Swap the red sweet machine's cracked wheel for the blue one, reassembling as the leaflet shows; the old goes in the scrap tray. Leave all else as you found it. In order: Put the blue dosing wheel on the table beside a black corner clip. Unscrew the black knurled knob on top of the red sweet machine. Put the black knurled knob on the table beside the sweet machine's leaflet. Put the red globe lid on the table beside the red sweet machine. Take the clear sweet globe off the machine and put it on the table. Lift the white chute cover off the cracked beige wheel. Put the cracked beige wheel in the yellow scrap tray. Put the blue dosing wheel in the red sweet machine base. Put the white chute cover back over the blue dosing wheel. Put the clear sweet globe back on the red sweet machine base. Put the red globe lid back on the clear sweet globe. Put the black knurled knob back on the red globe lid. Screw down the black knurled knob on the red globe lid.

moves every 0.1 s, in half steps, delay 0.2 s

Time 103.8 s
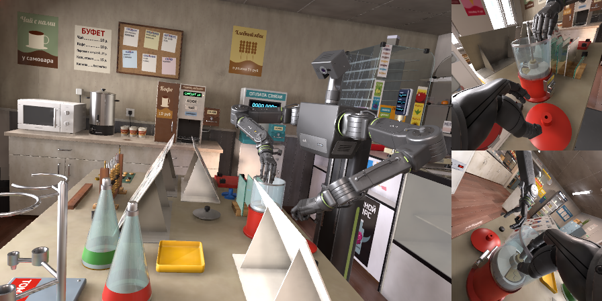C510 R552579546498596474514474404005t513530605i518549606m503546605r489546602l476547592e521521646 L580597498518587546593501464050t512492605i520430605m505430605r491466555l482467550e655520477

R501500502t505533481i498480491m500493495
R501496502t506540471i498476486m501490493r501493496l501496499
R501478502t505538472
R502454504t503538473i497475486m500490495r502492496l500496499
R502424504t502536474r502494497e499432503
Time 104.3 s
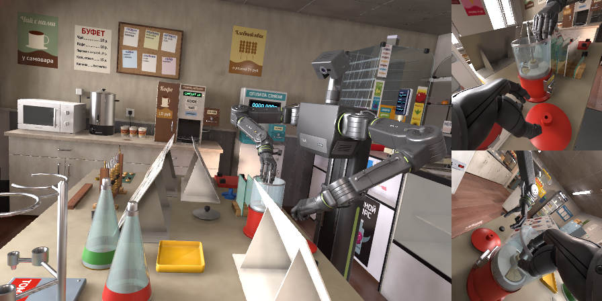C510 R552579546498597474514474404000t516535603i519547605m505543604r489542602l477545592e521521646 L580597498518587546593501464050t512492605i520430605m505430605r491466555l482467550e655520477

R502398504l500497499e503406501
R501380502r500496498e508392503
R501372502e516384506
R501372502e523384511
R502376504e529392515
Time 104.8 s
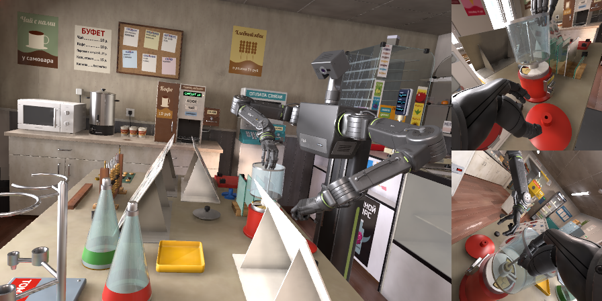C510 R552557546498597474514474404000t517536603i517547605m507542604r490539601l477542591e522501647 L580597498518587546593501464050t512492605i520430605m505430605r491466555l482467550e654519476

R504390503e528414513
R504414503t500536475i499474486m498490494r501495498l501499500e523438511
R502448504499500498500e514466507
hold
R499492503t500535475i499473485m501492495r501498499
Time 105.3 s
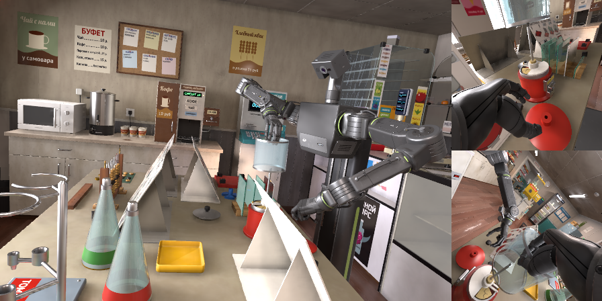C510 R553537546498597474514475404000t517536603i517548605m504542604r489539601l478542591e527484650 L580597498518587546593501464050t512492605i520430605m505430605r491466555l482467550e654519476

R501496502
R502496504498500501500
R498494501t499535475m502493496r501497498
R479486497
R456478492
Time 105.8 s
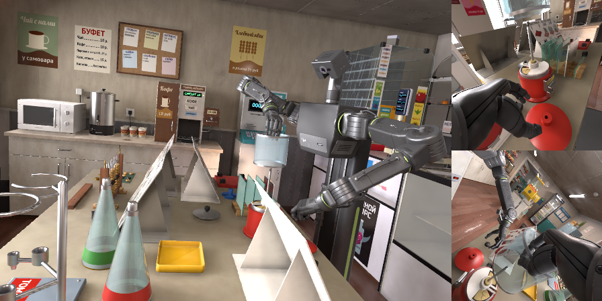C510 R552535546499597474514474404000t517536603i517548605m502541603r489539602l478542592e527483650 L580597498518587546593501464050t512492605i520430605m505430605r491466555l482467550e654519476

R437476488t498535476r501495497l499499499
R423482483
R415500483498498501500
R408520483498496501500
R412546491499494503500t497535475m503492495r502496498e479570488
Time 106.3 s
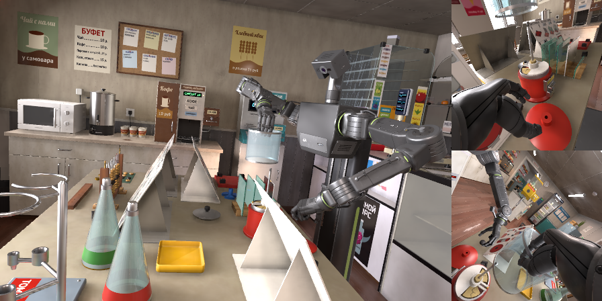C510 R541532543499597474514474404000t516536603i517548605m502541603r489539601l477541591e525488650 L580597498518587546593501464050t512492605i520430605m505430605r491466555l482467550e654519476

R417568497499492503500e481580491
R425592509499488503500e483590497
R432610516497486504500e486602498
R441622521497484504500t496535476i499473484e491602500
R451630518499484503500
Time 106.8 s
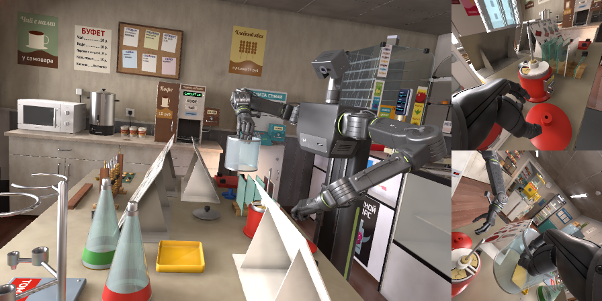C510 R522545542501597474520475405000t516536603i517548605m502541603r490539601l477542591e521507649 L580597498518587546593501464050t512492605i520430605m505430605r491466555l482467550e655519477

R458634515499482503500
R467636509499484503500
R473636504497484504500e516598468
R478634501499488503500e522588461
R487620500499490503500e524576462
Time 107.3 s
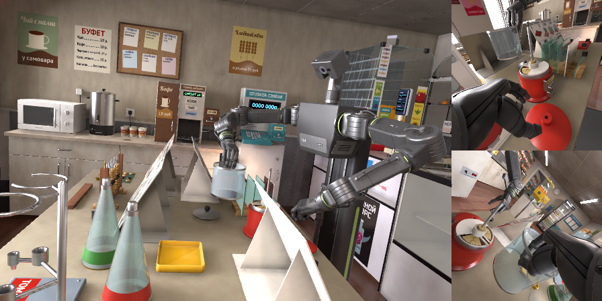C510 R511575544503597474533475409000t516536603i517547605m502541603r491539601l477542591e522530645 L580597498518587546593501464050t512492605i520430605m505430605r491466555l482467550e655520477

R496606500499494503500e523566465
R501588502
R501570502
R502550504
R502534504
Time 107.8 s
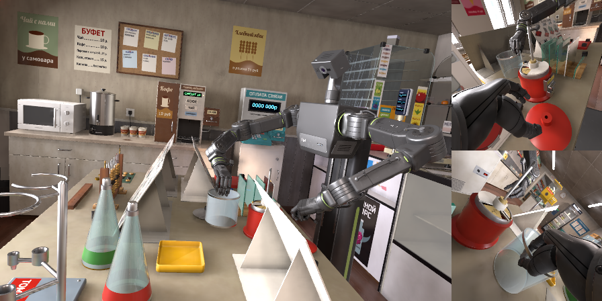C510 R509600544504597474538475411000t516536603i517547605m502541603r491539601l476542591e527544639 L580597498518587546593501464050t512492605i520430605m505430605r491466555l482467550e655519477

Rt496535475i498473484m503491494r500496498l501499500
hold
hold
R501500502t497527484i499480490m502493495r501497498 L482482513t500503500i500497500m500497500
Rt498508497i500494498m501498499r501499500l500499500 L458464524
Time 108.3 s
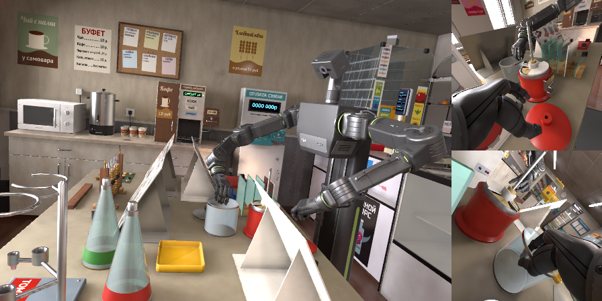C510 R509606544503597474538475411000t516536603i518547605m502541603r490539601l477542591e528547638 L580597498518587546593501464050t512492605i520430605m505430605r491466555l482467550e655519477

R501498502t500499500i500501500m500501500r500501500l500501500 L429444538i500497500
R502494504i500501500m500501500r500501500l499502500 L408430550
R502476504t499499500i500502500m499502500r500502500l499503500 L398432557
R502456504t499498500i500502500m499502500r500503500l500503500 L397440564500500500500
R501438502500500500500t498494500i500505499m499508500r500507500l500506500 L407458570e405486496
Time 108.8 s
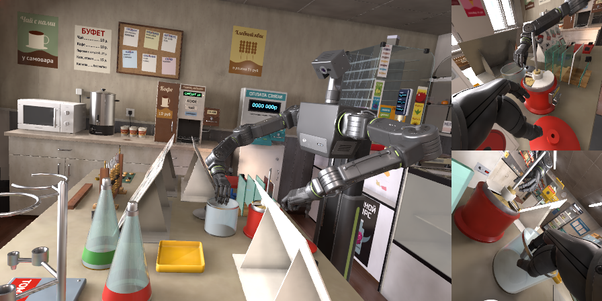C510 R509605544503597474538475411000t517533603i517550606m502543604r490541602l477543591e528546638 L567587504518587546593500464056t512495605i520426606m505427605r491466555l482467550e646518475

R501436502501502497500t497486500i500511499m500513501r499516501l501512500 L418474576e410486500
R501448502509510491500t496485501i500510500m500512501r499513501l499513500 L437492574
R500462500516522482500t498491500i500506500m502510501r500508500e487458491 L457508569
R499470498524534471500t499497500r500506500l500508500 L478526557
R497472499528542460500r500505500 L496544548
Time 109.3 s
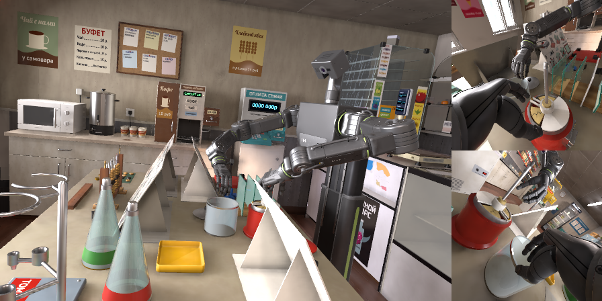C510 R509594544505597477534477409027t513519604i517561605m501556605r489555602l476557592e525538640 L549581519519587546593500463056t512495605i520426606m505427605r491466555l482467550e628516475

R497472499527548454500m501501500r500504500l501503500 L508556540
R496472502526548452500 L513560538
R496474502520546453500 L513550532
R495476503515542456500 L511536524
R499480503510534464500e498488496 L507518514
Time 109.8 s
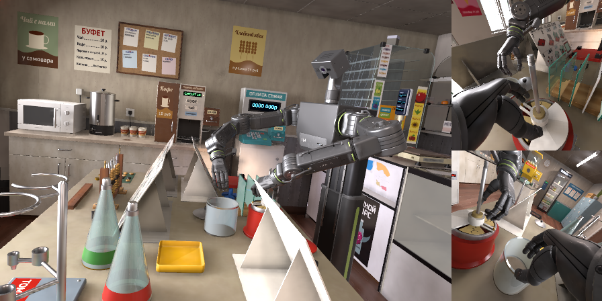C510 R509588544530595490497491400030t513518604i517561605m503560605r489561602l477563592e523531637 L548591529518587546593500463056t512495605i520426606m505427605r491466555l482467550e623520476

R499482503506526475500e497488499 L503508507
R499488503502514486500
R502494504501506493500
hold
hold
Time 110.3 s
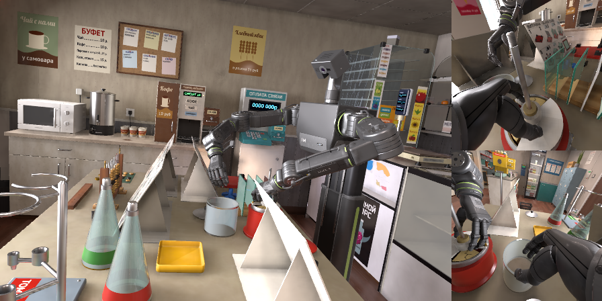C510 R508584544548587488475500403030t513518604i517561605m503560605r489561602l477563592e523529637 L549595531518587546593500463056t512495605i520426606m505427605r491466555l482467550e622521476

hold
L502498504t500495500i500505500m500506500
L503498505500502500500t500489500i500510500m500511500
Lt500489500i500511500m500512500
L502498504t500489500i500512500m500513500
Lt500497500i500513500m500502500
